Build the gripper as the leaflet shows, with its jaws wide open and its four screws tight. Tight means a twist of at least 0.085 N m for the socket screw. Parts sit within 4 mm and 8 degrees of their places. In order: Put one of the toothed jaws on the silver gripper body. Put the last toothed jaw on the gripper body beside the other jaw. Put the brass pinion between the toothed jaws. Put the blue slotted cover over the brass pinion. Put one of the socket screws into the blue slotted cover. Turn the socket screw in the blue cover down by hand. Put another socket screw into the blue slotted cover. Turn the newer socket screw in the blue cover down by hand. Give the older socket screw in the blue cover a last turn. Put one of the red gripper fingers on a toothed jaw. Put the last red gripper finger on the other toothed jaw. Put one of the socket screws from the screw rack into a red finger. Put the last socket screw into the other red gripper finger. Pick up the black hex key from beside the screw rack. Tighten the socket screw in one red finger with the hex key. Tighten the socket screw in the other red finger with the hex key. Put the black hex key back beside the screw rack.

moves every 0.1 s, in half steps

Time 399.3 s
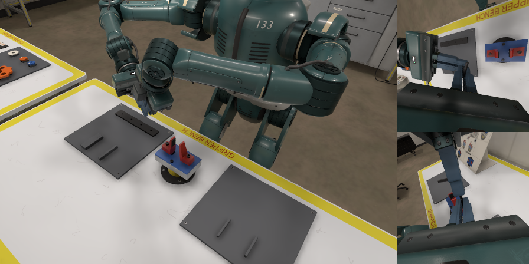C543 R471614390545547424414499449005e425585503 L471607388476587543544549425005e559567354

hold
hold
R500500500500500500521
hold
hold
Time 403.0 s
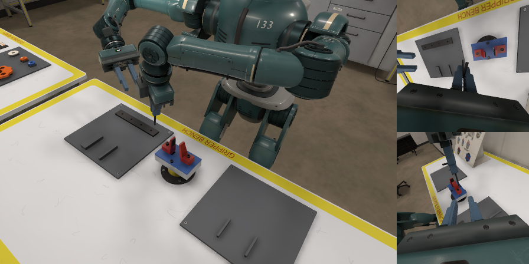C543 R456609415545547424414499449026e435580531 L475610388489597521543524413004e555560358

L514510496480504489500
L512510498480504489500
L512510498480506491500
L514512496483506492500
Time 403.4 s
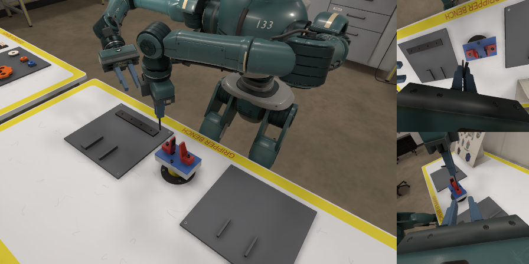C543 R456609415545547424414499449026e435580531 L478612387498600507541507409004e552556361

L515520494487504494500
L513528494491502495500
L511532494
L509532495
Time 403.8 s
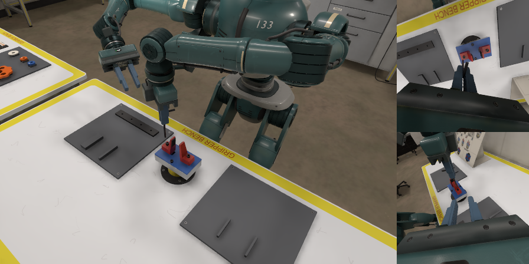C543 R456609415545547424414499449026e435580531 L481617386501600500539499408004e552557361

L507522495
L506512497
L502506500
L500502500
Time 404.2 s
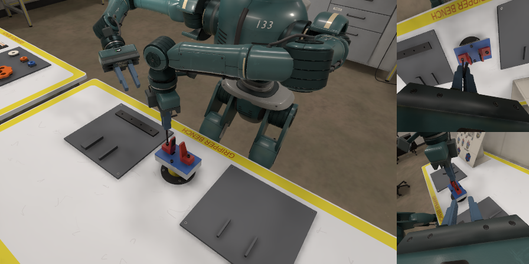C543 R456609415545547424414499449026e435580531 L482621385501600500539499408004e552558360

hold
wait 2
L498500500
L496500503
L498500502
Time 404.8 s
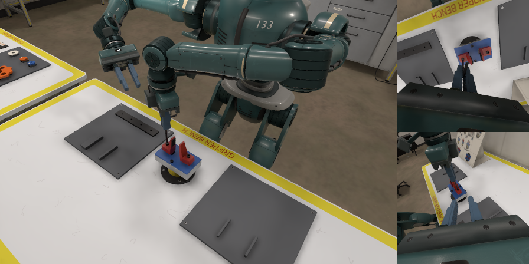C543 R456609415545547424414499449026e435580531 L482621386501600500539499408004e552558360

hold
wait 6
L500498500
hold
L500496500
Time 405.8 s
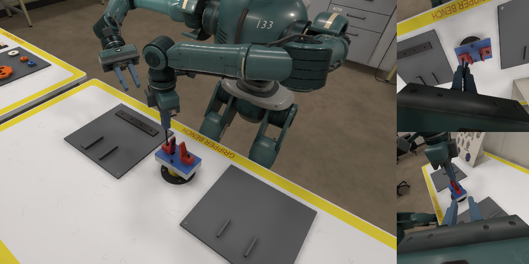C543 R456609415545547424414499449026e435580531 L482621386501600500539499408004e552558360

hold
hold
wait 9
L500502500
L500504500
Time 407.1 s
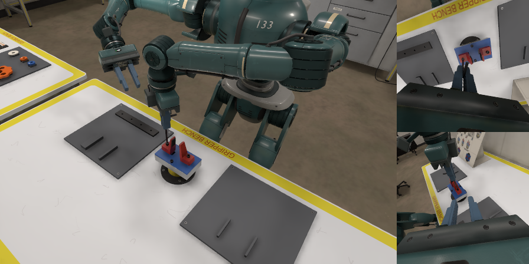C543 R456609415545547424414499449026e435580531 L482621386501600500539499408004e552558360

L500506500
hold
L500504502
hold
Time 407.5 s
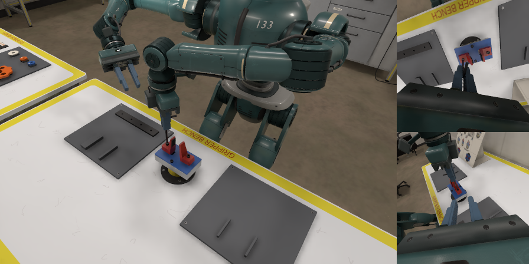C543 R456609415545547424414499449026e435580531 L482622386501600500539499408004e552558360

L500504500
hold
L500504500
L500504500
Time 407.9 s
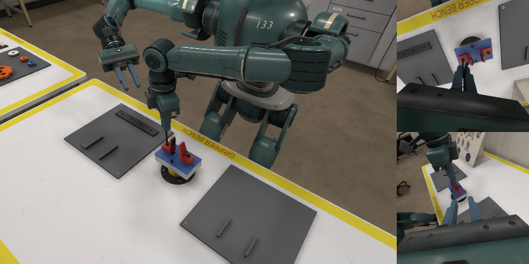C543 R456609415545547424414499449026e435580531 L482623386501600500539499408004e552559360

L500504500
L500504500
hold
hold
hold
L500500500
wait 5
L500502500
L500504500
L500506500
hold
hold
hold
L498504498
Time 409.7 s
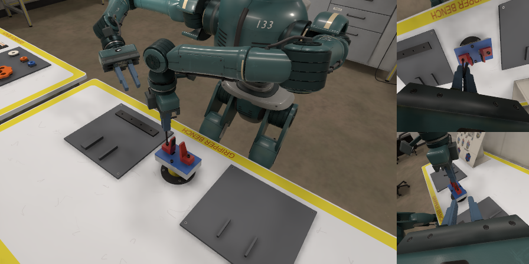C543 R456609415545547424414499449026e435580531 L482623386501600500539499408004e552559360

hold
hold
L500504500
hold
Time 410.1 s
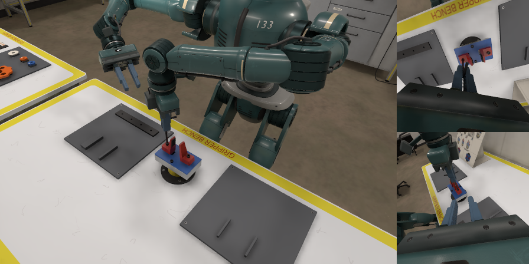C543 R456609415545547424414499449026e435580531 L482623386501600500539499408004e552559360

hold
L500506500
L500504500
L502504500
hold
L500504500
hold
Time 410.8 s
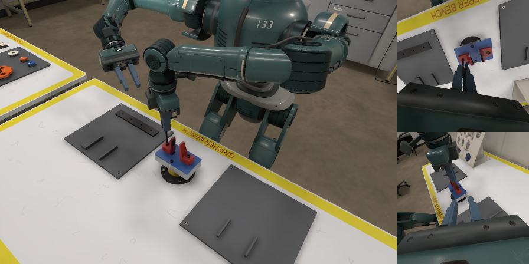C543 R456609415545547424414499449026e435580531 L482623386501600500539499408004e552559360

hold
L500506500
hold
L498504500
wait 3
L500506500
hold
L500504500
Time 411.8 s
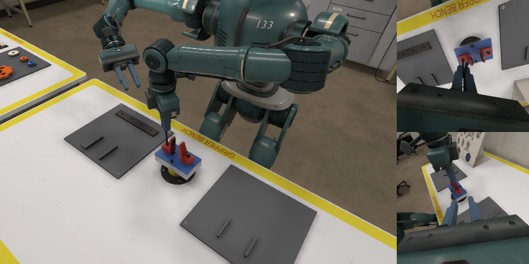C543 R456609415545547424414499449026e435580531 L482623386501600500539499408004e552559360

hold
L500504498
hold
hold
hold
hold
L500506500
hold
L500504500
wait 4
L500500500
L500498500
L500496500
L500494500
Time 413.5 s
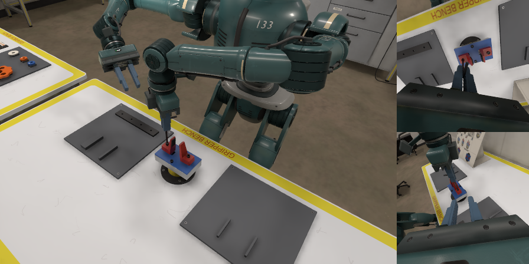C543 R456609415545547424414499449026e435580531 L482622386501600500539499408004e552559360

hold
hold
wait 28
L498500500
L498502500
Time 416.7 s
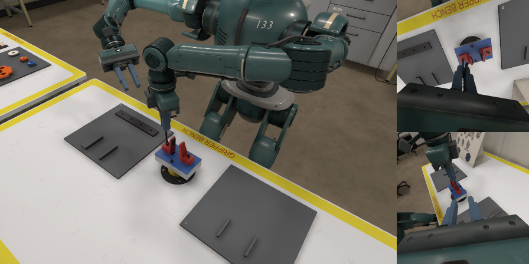C543 R456609415545547424414499449026e435580531 L481622386501600500539499408004e552559360

L500506500
L500506500
L500506500
L500506500
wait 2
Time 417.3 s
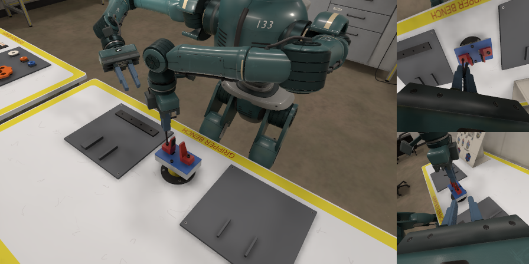C543 R456609415545547424414499449026e435580531 L482623386501600500539499408004e552559360

L500500500
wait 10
L500502500
L500504500
L500506500
L500506500500504500500
L500506500500510500500
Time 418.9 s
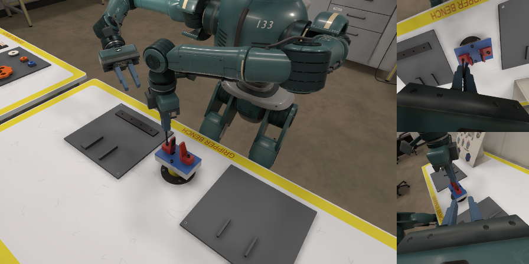C543 R456609415545547424414499449026e435580531 L482623386501600500537499407004e552559360

L500506500500514500500
L500504500500516500500
L500504500500518500500
L500504500500518500500
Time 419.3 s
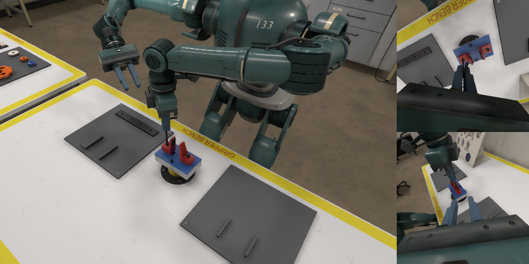C543 R456609415545547424414499449026e435580531 L482623386501600499526499403004e552560360

L500506500500516500500
L500504500500516500500
L500504498502516500500
L500506498502518500500
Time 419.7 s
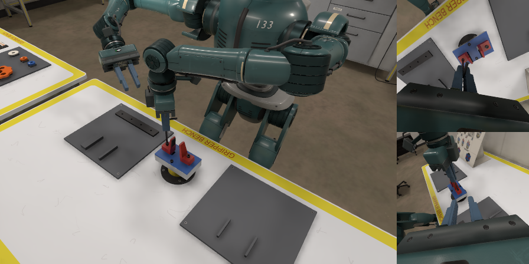C543 R456609415545547424414499449026e435580531 L481623386501600500514500401004e552560360

L500506500500518500500
L500504502498516500500
L500504500500516500500
L500504500500518500500
